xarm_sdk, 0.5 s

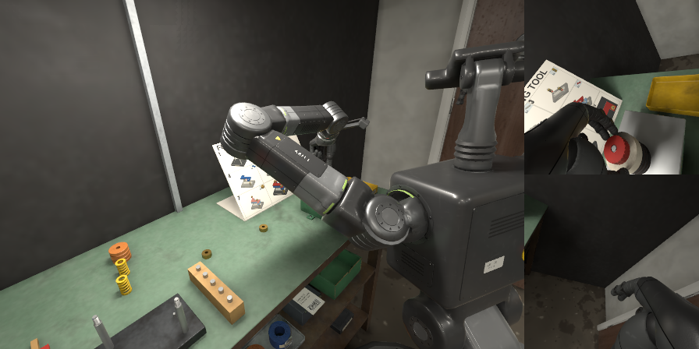R 382 -482 335, 0 0 -100, 100 0 0, 96, tips 15 -12 123, 23 106 124, 6 106 125, -10 40 67, -21 39 60. L 442 96 178, 0 1 -100, -95 31 1, 46, tips 15 -16 124, 24 -77 125, 6 -78 125, -10 -40 65, -21 -39 59. Base. Camera -298 551 553, 87 -26 -42, -31 -95 -7
right.set_servo_cartesian([382.2, -482.4, 334.8, -179.9, -0.1, 90.0])
right.set_gripper_position(850)
right.move_thumb(15.1, -12.3, 123.0)
right.move_index(23.3, 105.5, 124.3)
right.move_middle(5.9, 106.1, 125.3)
right.move_ring(-10.0, 40.1, 66.6)
right.move_little(-21.0, 39.3, 59.7)
left.set_servo_cartesian([442.3, 95.7, 178.0, 179.5, 0.5, -107.9])
left.set_gripper_position(410)
left.move_thumb(15.3, -16.0, 124.4)
left.move_index(23.7, -77.1, 125.4)
left.move_middle(5.8, -77.6, 125.2)
left.move_ring(-10.2, -40.0, 65.3)
left.move_little(-21.5, -39.1, 59.0)
base.move(0.0, 0.0, 0.0)

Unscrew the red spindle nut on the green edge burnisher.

right.set_servo_cartesian([382.1, -483.3, 334.5, -179.9, -0.1, 90.0])
right.move_thumb(14.9, -11.9, 123.1)
right.move_index(23.1, 105.6, 124.3)
right.move_middle(5.9, 106.2, 125.3)
right.move_ring(-10.1, 40.2, 66.8)
right.move_little(-21.6, 39.3, 59.4)
left.set_servo_cartesian([443.5, 94.1, 177.9, 179.7, -0.1, -163.0])
left.set_gripper_position(411)
left.move_thumb(15.0, -15.4, 124.4)
left.move_index(23.7, -77.1, 125.3)
left.move_middle(5.8, -77.7, 125.2)
left.move_ring(-10.2, -40.0, 65.4)
left.move_little(-21.3, -39.2, 59.2)
base.move(0.0, -0.1, 0.0)
